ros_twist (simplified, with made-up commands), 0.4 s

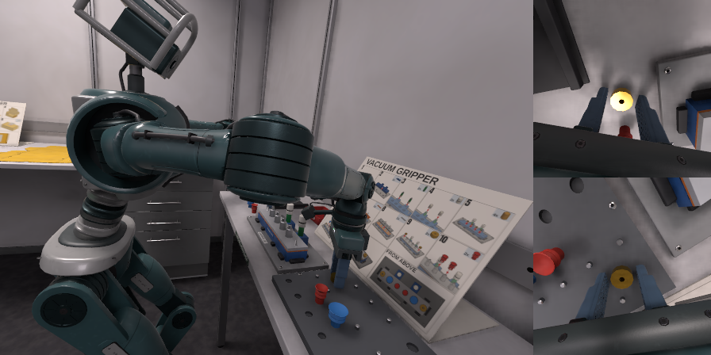R 477 -315 18, 0 0 -100, 39 92 0, 38. L 460 118 4, -1 1 -100, -41 -91 0, 38. Base. Camera 149 -727 345, 31 92 -24, 95 -29 10

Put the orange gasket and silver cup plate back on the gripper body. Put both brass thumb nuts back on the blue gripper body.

right_twist: {linear: {x: 0.000, y: 0.000, z: 0.000}, angular: {x: 0.01, y: 0.01, z: 0.00}}
right_gripper: {position: 0.017}
left_twist: {linear: {x: 0.000, y: 0.000, z: 0.000}, angular: {x: 0.00, y: 0.00, z: 0.00}}
left_gripper: {position: 0.017}
cmd_vel: {linear: {x: 0.000, y: 0.000}, angular: {z: 0.000}}
